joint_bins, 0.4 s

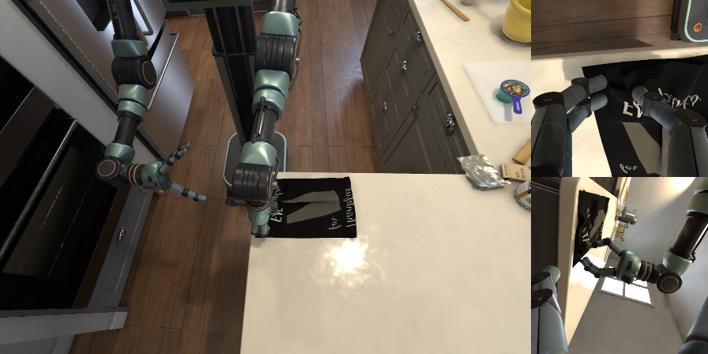R joints 30 1 51 86 -88 -119, 575 -12 1030, 3 100 -8, -33 9 94, 126, tips 0 -78 144, 12 104 128, -12 103 128. L joints 52 -7 36 -4 -89 -2, 655 170 946, -1 0 -100, -99 13 1, 28, tips 0 23 145, 12 -22 146, -12 -22 146. Torso joints 842. Camera 859 242 1586, -47 -11 -88, -6 99 -9

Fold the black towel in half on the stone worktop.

128 128 128 128 128 128 255 128 128 128 128 128 128 128 128 128 122 129 139 128 123 124 30 128 124 128 128 132 128 128 132 128 128
